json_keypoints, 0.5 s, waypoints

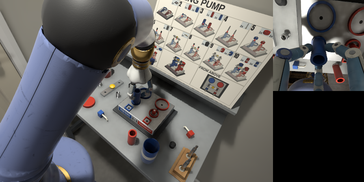R 501 -25 102, 0 0 -100, -51 -86 0, 30, tips 0 -22 147, 21 11 146, -20 12 146. Base. Camera 105 -230 589, 61 32 -73, 54 -84 8
{"arm": {"points": [501.5, -24.2, 222.3, 513.9, -3.1, 102.1, 488.3, -46.2, 102.4], "thumb": [0.0, -22.1, 147.2], "index": [20.7, 11.4, 146.2], "middle": [-20.2, 11.9, 146.1]}, "base": [0.0, 0.0, 0.000]}

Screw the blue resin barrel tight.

{"arm": {"points": [501.3, -24.2, 222.2, 495.4, 6.8, 102.1, 507.4, -56.3, 102.4], "thumb": [0.0, -29.6, 146.5], "index": [25.7, 14.4, 146.2], "middle": [-25.2, 14.9, 146.1]}, "base": [0.0, 0.1, 0.000]}
